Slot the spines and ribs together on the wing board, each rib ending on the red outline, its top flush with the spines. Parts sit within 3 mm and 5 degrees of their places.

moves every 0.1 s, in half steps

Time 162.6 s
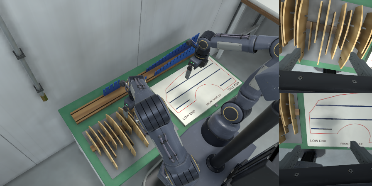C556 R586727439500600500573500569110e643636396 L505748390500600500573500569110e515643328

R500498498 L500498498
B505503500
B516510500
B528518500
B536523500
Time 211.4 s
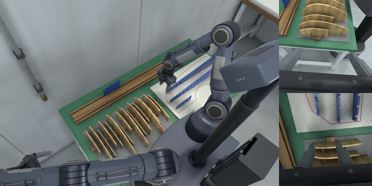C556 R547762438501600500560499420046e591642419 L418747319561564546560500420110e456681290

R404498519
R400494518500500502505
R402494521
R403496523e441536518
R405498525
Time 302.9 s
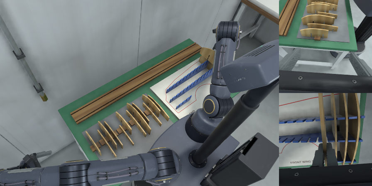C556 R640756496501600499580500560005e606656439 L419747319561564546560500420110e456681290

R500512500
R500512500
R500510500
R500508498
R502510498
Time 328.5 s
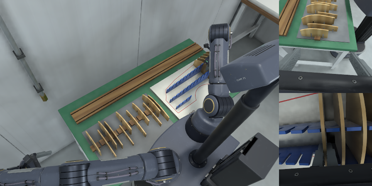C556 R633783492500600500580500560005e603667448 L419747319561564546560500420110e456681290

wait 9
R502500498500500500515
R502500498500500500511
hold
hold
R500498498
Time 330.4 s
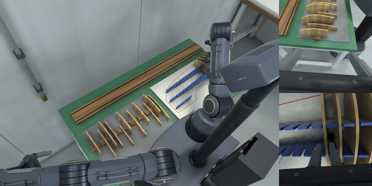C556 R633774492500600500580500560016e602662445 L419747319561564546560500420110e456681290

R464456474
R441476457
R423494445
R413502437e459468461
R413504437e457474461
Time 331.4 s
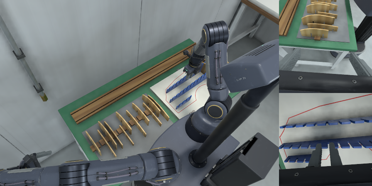C556 R591770461500600500580500560017e585645422 L418747319561564546560500420110e456681290

R419498436
R415498436498498500496
R414500433498498500497
R416502432
R420504434500500502507
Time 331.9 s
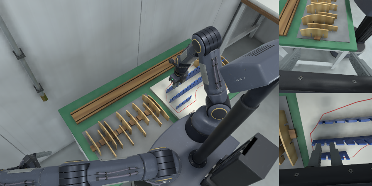C556 R567771444501600500580500560017e572643409 L418747319561564546560500420110e456681290

R417504438
R413504437e447508440
R413502439e448512434
R416500442
R416500442
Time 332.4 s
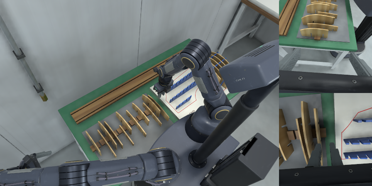C556 R543771427500600500580500560018e559645392 L418747319561564546560500420110e456681290

R410500441500500502504
R409500438
R411500435
R415498436e469526434
R421498437e474526437
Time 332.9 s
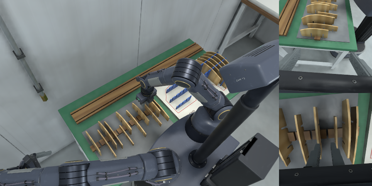C556 R519772410500600500580500560022e550650374 L418747319561564546560500420110e456681290

R419498436e477528444
R418498440e476532450
R420498443e476534456
R422500441498500502503e477536461
R419500436
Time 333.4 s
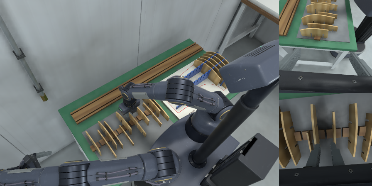C556 R496772393500600499580500560022e544659360 L418747319561564546560500420110e456681290

R419500436
R416500434
R419500436
R424504441500500500497
R431510449e471556482
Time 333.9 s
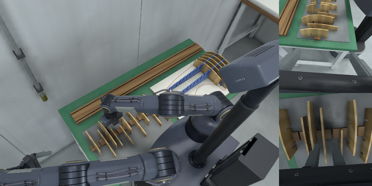C556 R474773376501600500580500560025e537671352 L418747319561564546560500420110e456681290

R452526464
R474544478
R491550494
R498548500
R502540500
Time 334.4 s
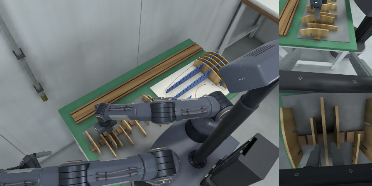C556 R468784372501600499580500560022e531682351 L418747319561564546560500420110e456680290

R502530500
R502514500
hold
R504500501
hold
hold
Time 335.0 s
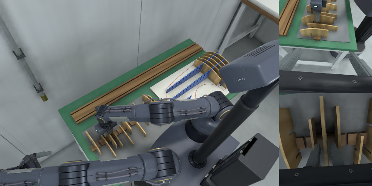C556 R468788373500600499580500560022e530685352 L418747319561564546560500420110e456680290

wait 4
R504496501
hold
R502498500
hold
R502500500500500502495
hold
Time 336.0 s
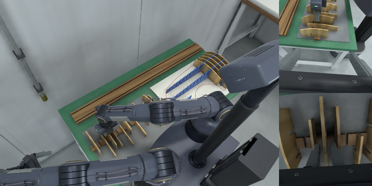C556 R468788373499600499580501560022e530684352 L418747319561564546560500420110e456680290

R502502500
R502502500500500500505
R502500500500500500496
hold
hold
R504498499500500500506
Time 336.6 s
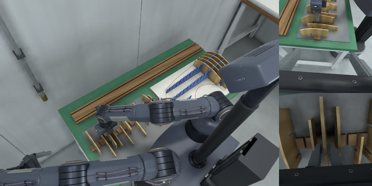C556 R468788373500600499580501560017e530685352 L418747319561564546560500420110e456680290

hold
hold
R502498500500500502487
hold
hold
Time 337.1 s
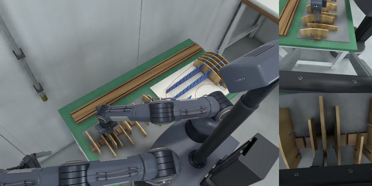C556 R468788373499600499580501560005e530684352 L418747319561564546560500420110e456680290

hold
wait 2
R502486500
R504472501
R502456498
R502444498e514478493
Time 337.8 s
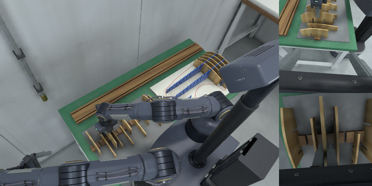C556 R468781373499600499580502560005e531681352 L418747319561564546560500420110e456680290

R502430498
R504422501
R514420509
R529424520502500498500
R551444539
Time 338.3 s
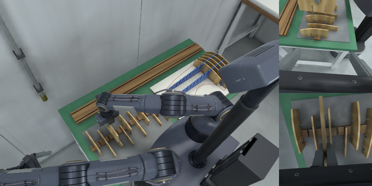C556 R472762375499600500580501560005e538670352 L418747319561564546560500420110e456681291

R574464556e537446510
R585474562e538448514
R587474561e539450518
R587478563e538454524
R587480565e537456530
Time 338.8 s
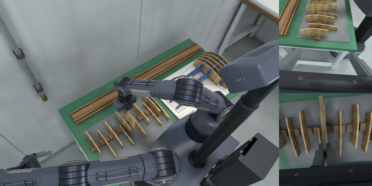C556 R494755392499600500580501560005e550655356 L418747319561564546560500420110e456681291

R586486567500500498500e534462532
R589488565e534464534
R589490565e534466536
R589492565e533468539
R591496566e532474541
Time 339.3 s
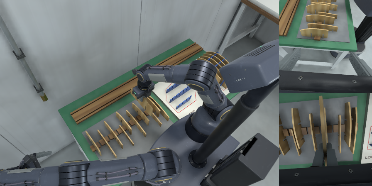C556 R518753410499600500580501560005e560644366 L418747319561564546560500420110e456681290

R591498566e532476543
R591500564e531478545
R589502561e531482545
R587502561e529484547
R583502562e527488548
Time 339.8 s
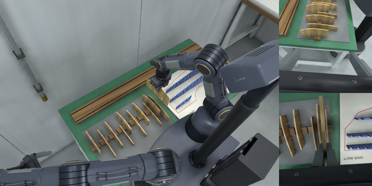C556 R542753427500600500580501560005e569638379 L418747319561564546560500420110e456681290

R585502564e528490551
R585502564e528492551
R584496566e532494552
R588494569e534496552
R587496571e530500551
